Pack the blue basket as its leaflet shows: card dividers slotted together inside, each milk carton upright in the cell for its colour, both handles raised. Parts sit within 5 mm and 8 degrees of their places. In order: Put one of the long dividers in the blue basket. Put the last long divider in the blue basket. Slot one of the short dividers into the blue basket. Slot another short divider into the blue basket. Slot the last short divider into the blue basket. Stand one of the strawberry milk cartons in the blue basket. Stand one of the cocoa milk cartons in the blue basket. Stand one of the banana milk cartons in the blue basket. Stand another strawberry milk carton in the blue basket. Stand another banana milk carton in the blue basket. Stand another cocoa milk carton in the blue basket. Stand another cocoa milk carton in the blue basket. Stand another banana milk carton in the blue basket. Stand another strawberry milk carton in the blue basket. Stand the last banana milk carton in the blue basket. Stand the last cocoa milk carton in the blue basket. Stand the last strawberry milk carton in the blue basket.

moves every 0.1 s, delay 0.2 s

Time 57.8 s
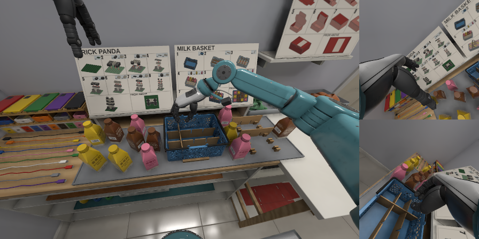C544 R505584337489599500401489498018t516530624i521563626m504564626e594553305 L444520335500600500518500402096t515512623i521394624m504394625e405520279

R538501503499517499500
R537499503499518500500e531492477
R537499504500518500500
R538499504500518500500
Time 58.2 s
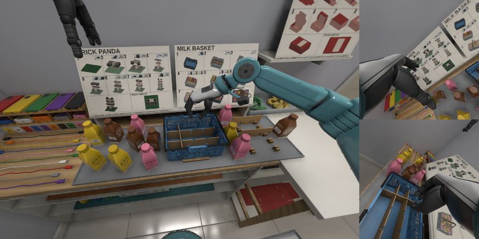C544 R519581339490599502403490520018t516530624i521563626m504564626e606551297 L444520335500600500518500402096t515512623i521394624m504394625e405520279

R537501504500518500500
R536502503500518499500
R536501504499518499500
R538500505499518500500
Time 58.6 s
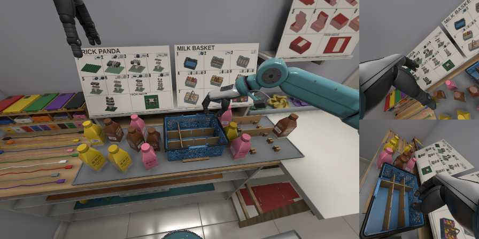C544 R535581341490599504411489545018t515530624i521563626m504564626e618548286 L444519335500600500518500402096t515512623i521394624m504394625e405520279

R539500505500518500500
R538500504500518499500
R537499504500518499500
R537499504500518500500
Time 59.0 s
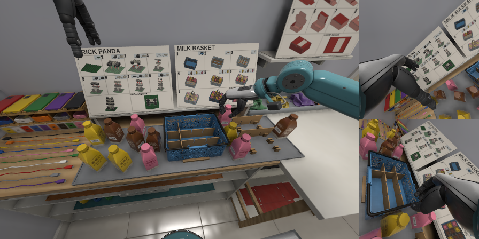C544 R551581342492599506427490567018t515530624i521563626m504564626e626546276 L444519335500600500518500402096t515512623i521394624m504394625e405520279

R537500504500518500500
R538500505500518499500
R540500506500518499500
R540501506500518500500
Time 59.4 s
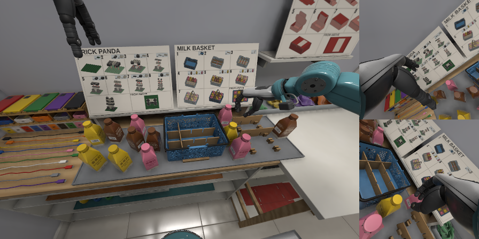C544 R567581344494600508447490584018t516530624i521563626m504564626e630543266 L444519335500600500518500402096t515512623i521394624m504394625e405520279

R539502506500518500500
R536504506499517499500
R531511505499515499500
R525520504500512499500
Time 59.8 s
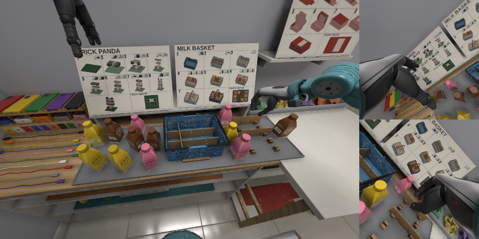C544 R584581347497600509471490595018t516530624i521563626m504564626e633541259 L444519335500600500518500402096t515512623i521394624m504394625e405520279

R517532503
R510540502500502500500
R506540501
R505535501
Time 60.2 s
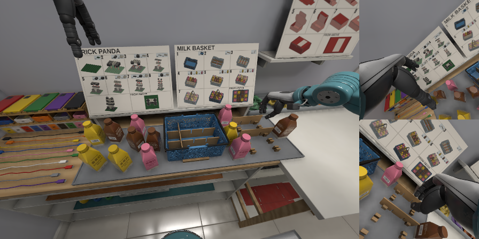C544 R595589349499600509487491599018t515530624i521563626m504564626e634541256 L444519335500600500518500402096t515512623i521394624m504394625e405520279

R504527500
R503520500
R501513501
R500508501
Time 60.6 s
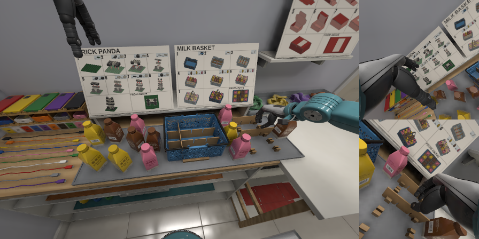C544 R597604349499600508488492599018t515530624i521563626m504564626e633543257 L444519335500600500518500402096t515512623i521394624m504394625e405520279

R500507500
R500509499
R499511500
R499511500
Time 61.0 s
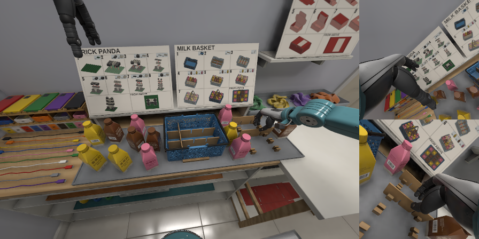C544 R598609349499600508488492599018t515530624i521563626m504564626e633544258 L444519335500600500518500402096t515512623i521394624m504394625e405520279

R500510500
R500509500
R500507500
R500505499
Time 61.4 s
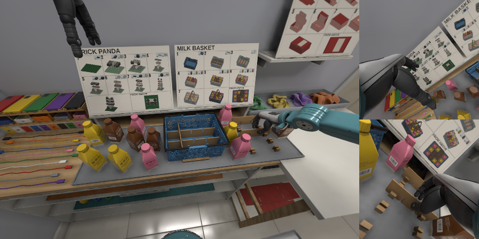C544 R597613349499600508488492599018t515530624i521563626m504564626e633545259 L444519335500600500518500402096t515512623i521394624m504394625e405520279

hold
R500501500
hold
hold
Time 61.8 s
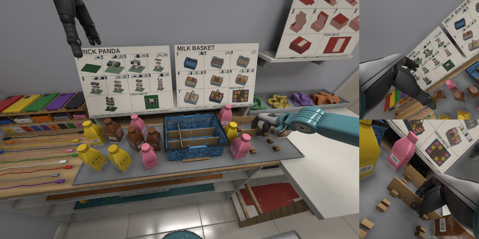C544 R597616349499600508488491599018t515530624i521563626m504564626e633546259 L444519335500600500518500402096t515512623i521394624m504394625e405520279

Rt500502500i500497500m500496500
Rt500504500i500494500m500494500
Rt500504500m500494500
Rt500504500i500494500m500494500
Rt499504500i500494500m500494500
Rt499504500i500494500m500494499
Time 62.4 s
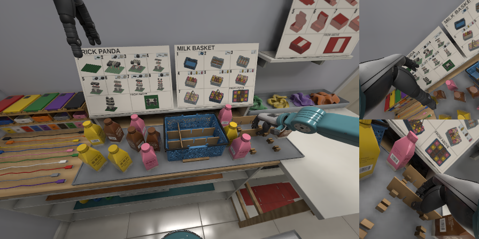C544 R597616349499600508488492599010t516533624i521559626m504559626e633546260 L444519335500600500518500402096t515512623i521394624m504394625e405520279

Rt500504500i500495499m500495499
Rt500505500
Rt501510496i499493497m500497498
Rt502521491i498486494m500494496
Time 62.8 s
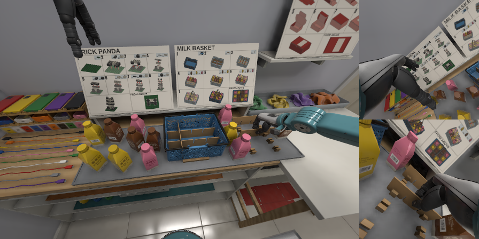C544 R597616349499600508488492599001t515537625i521553626m504553626e633546260 L444519335500600500518500402096t515512623i521394624m504394625e405520279

Rt504528486i498481491m500490495
Rm501490495
Ri499481491
hold
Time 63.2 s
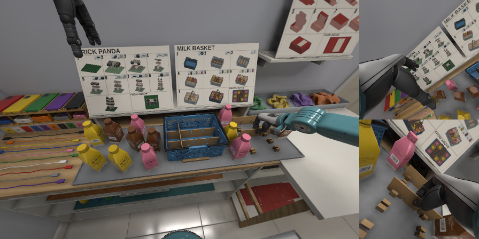C544 R597616349499600508488492599000t515539624i520551625m504552625e633546260 L444519335500600500518500402096t515512623i521394624m504394625e405520279

hold
R500491500
R500481499
R500470499
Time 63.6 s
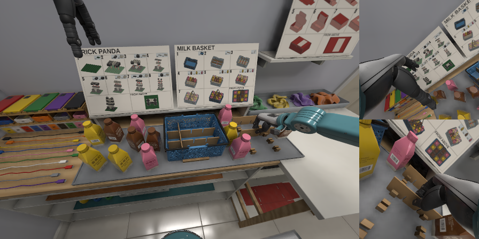C544 R597616349499600508488491599000t516540624i521551625m506552625e633546260 L444519335500600500518500402096t515512623i521394624m504394625e405520279

R500462498
R501454498
R502450500
R502449501500500500500
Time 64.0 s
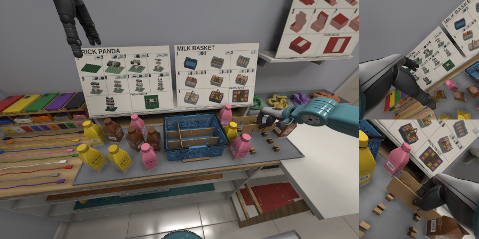C544 R597604348499600509488491599000t516540624i521551625m506552625e633543257 L444519335500600500518500402096t515512623i521394624m504394625e405520279

R501452502
R496458500500498500500
R488467499500494500500
R477480497500488500500
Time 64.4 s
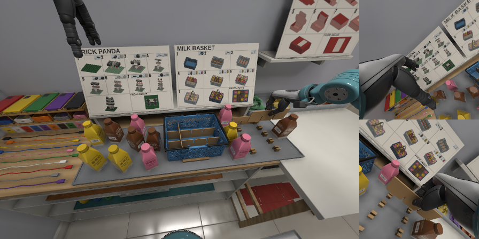C544 R598583349499600509488491599000t516540624i521551625m506552625e634540255 L444519335500600500518500402096t515512623i521394624m504394625e405520279

R469491496500484500500
R466497496500482500500
R466498496500481501500
R467499496500481501500e497501513
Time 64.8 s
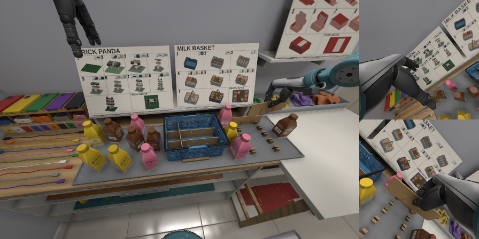C544 R591574348498600509476491597000t516540624i521551625m506552625e633540258 L444519335500600500518500402096t515512623i521394624m504394625e405520279

R467500495500481500500
R466500496500481500500
R465501497499482501500
R465500497499482501500
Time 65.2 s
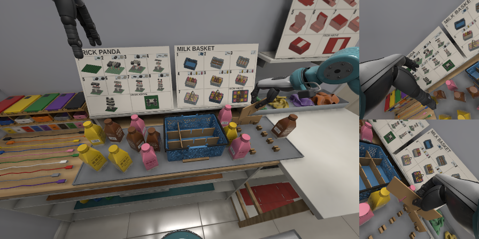C544 R575573346495600508447491585000t516540624i521551625m506552625e631542264 L444520335500600500518500402096t515512623i521394624m504394625e405521280

R465500496500481501500e490502521
R464500496501481500500
R464500497500482500500
R464501496500482501500
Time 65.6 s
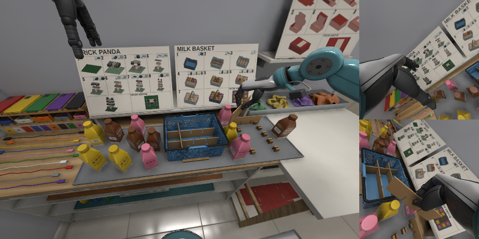C544 R560573344493600505426491567000t516540624i521551625m506552625e627544273 L444520335500600500518500402096t515512623i521394624m504394625e405520279

R465502496500481501500
R465501497500481501500
R465500497500482500500
R465500496500482500500
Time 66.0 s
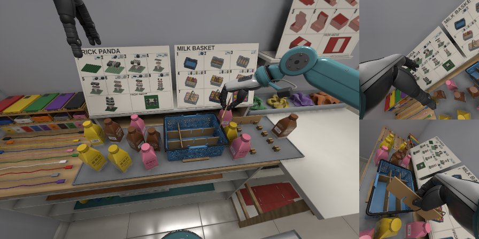C544 R545573342491600504411490544000t516540624i521551625m506552625e621546283 L444519335500600500518500402096t515512623i521394624m504394625e405520279

R466500495500481500500
R466501495500481501500
R466502494500482501500e473501521
R469507495500484500500
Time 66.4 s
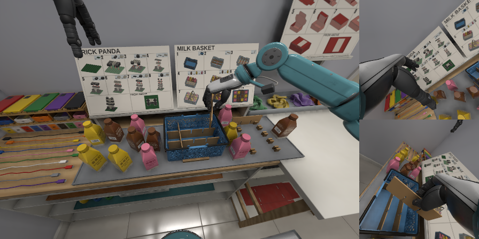C544 R530574340490600501402490519000t516540624i521551625m506552625e611548294 L444519335500600500518500402096t515512623i521394624m504394625e405520279

R474512497501486500500
R484521499500491500500
R493526500
R499524501
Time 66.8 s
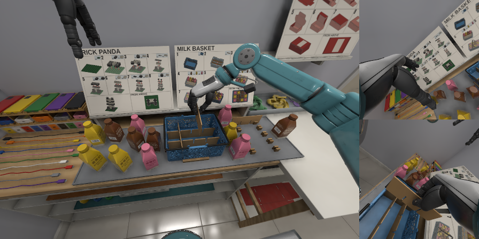C544 R517577338490599499401490494000t516540624i521551625m506552625e600550302 L444520335500600500518500402096t515512623i521394624m504394625e405520280

R501519500t503526488m499489494
R501511500
hold
hold
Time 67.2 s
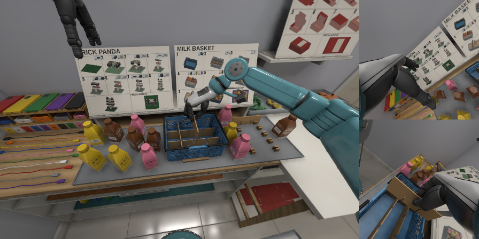C544 R515586339490599498401490491000t515540624i521551625m505552625e598555302 L444520335500600500518500402096t515512623i521394624m504394625e405520279

Rm501491495
hold
R501501501500499501500
R501502501500497502500
R502503501499497502500
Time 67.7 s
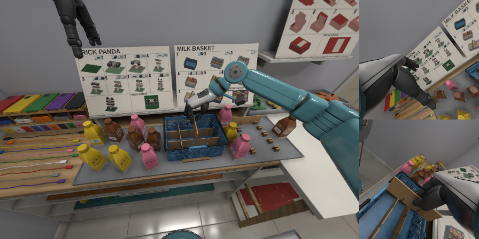C544 R515587338490599498401490491000t515540624i521551625m503552625e599555302 L444520335500600500518500402096t515512623i521394624m504394625e405520279

R502504501499497501500
R501504501
R499503500
R499505500
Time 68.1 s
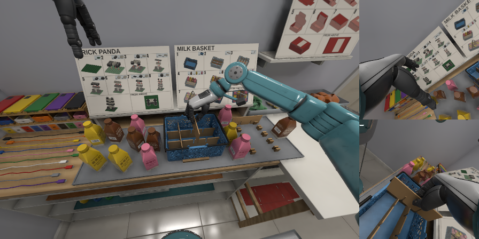C544 R516589339488599497402487487000t515540624i521551625m503552625e598556301 L444520335500600500518500402096t515512623i521394624m504394625e405520279

R500507501
R500509501
R500509500
R500509500
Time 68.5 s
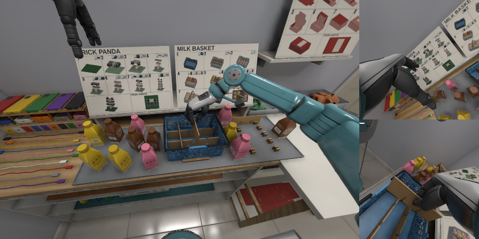C544 R516591339488599497402487487000t515540624i521551625m503552625e598557301 L444520335500600500518500402096t515512623i521394624m504394625e405520279

R501509501
R501510502
R501510501
R501509500
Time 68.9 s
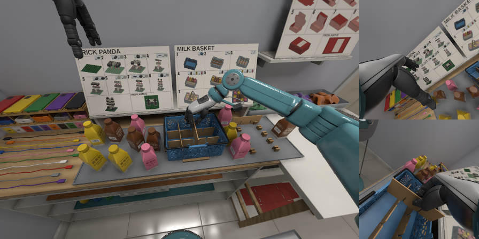C544 R516595339488599497402487487000t515540624i521551625m503551625e598559301 L444520335500600500518500402096t515512623i521394624m504394625e405520280

R501509501
R500509502
R500509503t501526488
hold
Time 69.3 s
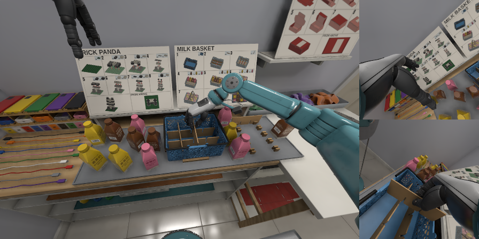C544 R516597339487599497402487487000t516540624i521551625m503551624e598561301 L444520335500600501518500402096t515512623i521394624m504394625e405520280

Rt503527487
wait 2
R500505503
R500502503e500497501
R500499503e501496501
R500496503e500497501
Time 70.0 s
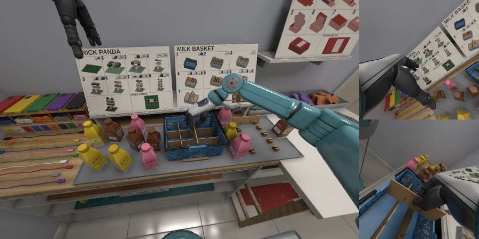C544 R516597338487599497402487487000t516540623i522551625m503552625e598561301 L444520335500600500518500402096t515512623i521394624m504394625e405520280

R500494503497500500500e498497502
R500491502496500500500
R500492502495500500500
R499491502495501500500
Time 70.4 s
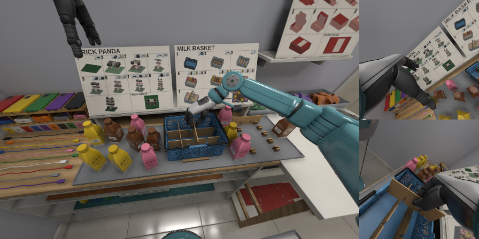C544 R516595338488599496402487487000t516540623i521552626m503552625e598559301 L444519335500600500518500402096t515512623i521394624m504394625e405520279

R499491500495500500500
R500491500495500500500
R500492500495500500500
R500492501496500500500
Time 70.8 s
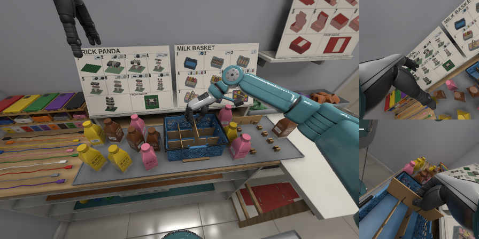C544 R515592339488599490402487488000t516540623i521552626m503552625e596557302 L444519335500600500518500402096t515512623i521394624m504394625e405520279

R500495501497500500500
hold
hold
R500501500501500500500
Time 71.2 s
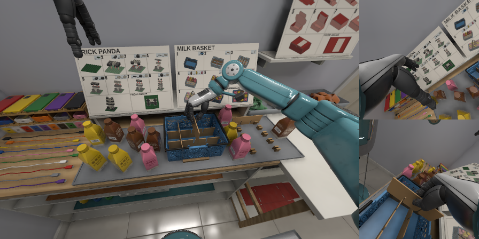C544 R516588339488598483402486489000t516540623i521552626m503552625e595556304 L444519335500600500518500402096t515512623i521394624m504394625e405520279

R500502499502500500500
R501503499502500500500
R502503499503500500500
R501503499503500501500i498480490m502489494
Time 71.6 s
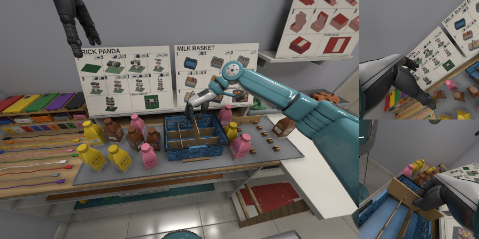C544 R516589338488598484402486489000t516540623i521552626m503552625e595556303 L444519335500600500518500402096t515512623i521394624m504394625e405520279

R500503499503500501500
R500503500
R501502500502500500500
hold
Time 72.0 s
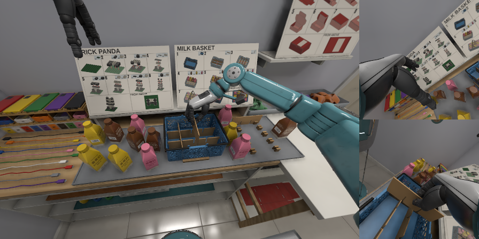C544 R516590338487598488402485488000t516540623i520552625m505552625e597557302 L444519335500600500518500402096t515512623i521394624m504394625e405520279

hold
hold
R500501501499499500500
hold
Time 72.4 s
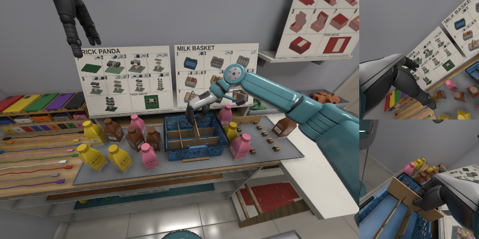C544 R516590338487599490402486488000t516540623i520552625m505552625e597557302 L444519335500600500518500402096t515512623i521394624m504394625e405520279

R500501501500499501500
R500501500
R500502500t504526488
R500503500
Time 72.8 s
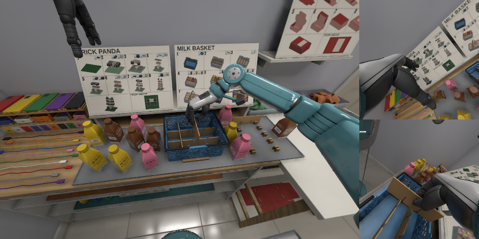C544 R516591339486598489402485487000t516540623i520552625m505552625e597558302 L444519335500600500518500402096t515512623i521394624m504394625e405520279

R500504500
R500504500
R500504500
R500503501
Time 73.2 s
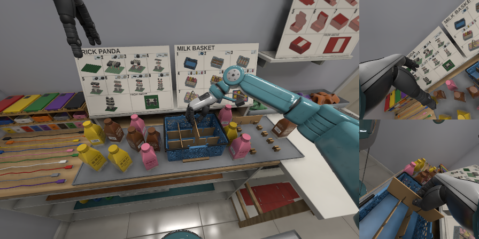C544 R516592339486598489402485487000t516540624i520552625m505552625e597558302 L444519335500600500518500402096t515512623i521394624m504394625e405520279

R500503501
R500503500
R500503500
R500502500
